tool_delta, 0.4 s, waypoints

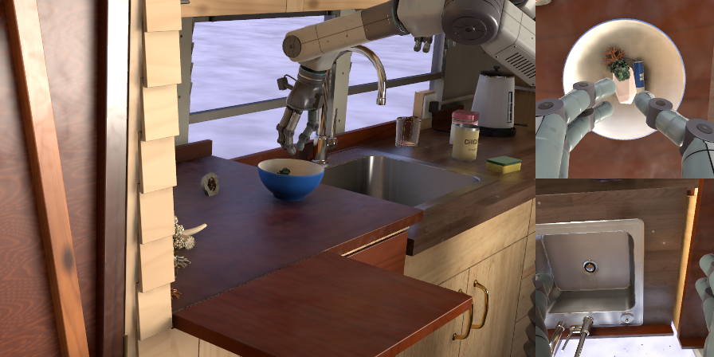R 415 223 2122, 0 100 0, -62 0 -78, 126, tips 0 -75 146, 12 74 147, -12 74 147. L 85 439 1914, -15 98 15, 70 0 72, 18, tips 0 18 147, 12 -16 148, -12 -18 148. Camera 1549, 2 26 96, 100 -6 0

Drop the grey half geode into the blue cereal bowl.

R500500500500500500500 L558417503505530490558t500529498i500470498m500472498
